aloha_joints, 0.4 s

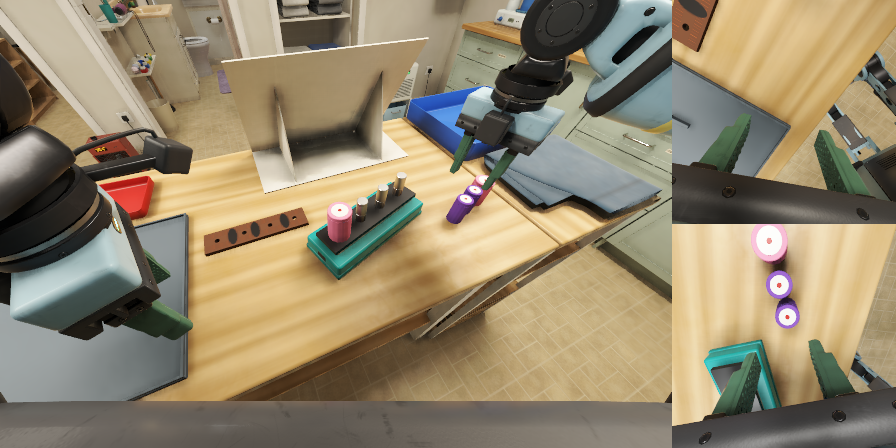R joints 133 44 -84 96 99 -102 -79, 536 -242 132, 0 0 -100, -75 -66 -1, 50. L joints 151 51 -88 141 -60 91 42, 306 184 145, 0 0 -100, -75 -66 0, 66. Torso joints 328. Base. Head 0 51. Camera 216 0 383, 63 0 -77, 0 -100 0
[2.638, 0.887, -1.543, 2.453, -1.048, 1.587, 0.727, 0.60, 2.319, 0.775, -1.469, 1.673, 1.727, -1.778, -1.374, 0.46, 0.328, 0.000, 0.000, 0.000, 0.000, 0.885]

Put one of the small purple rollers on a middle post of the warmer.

[2.639, 0.887, -1.543, 2.453, -1.047, 1.588, 0.727, 0.60, 2.250, 0.825, -1.486, 1.675, 1.663, -1.726, -1.435, 0.55, 0.328, 0.000, 0.000, 0.000, 0.000, 0.884]
